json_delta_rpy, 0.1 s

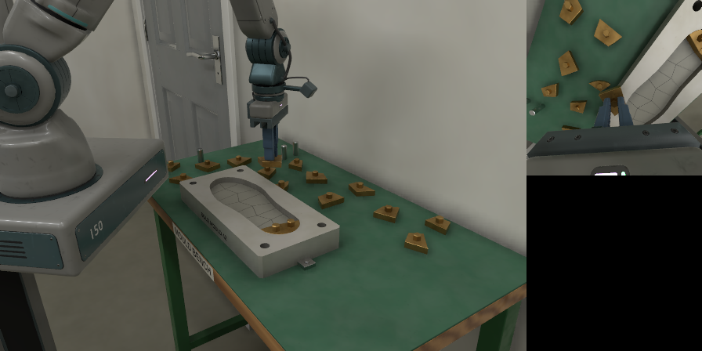R 370 308 888, 0 1 -100, -17 -99 -1, 12. Base. Camera 531 -580 1231, -18 90 -40, 98 18 -4

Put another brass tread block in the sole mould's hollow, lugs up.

{"arm": {"position": {"x": 5.6, "y": -20.0, "z": -0.3}, "rotation": {"roll": 0.2, "pitch": 0.0, "yaw": -8.5}, "grip": 0.00}}
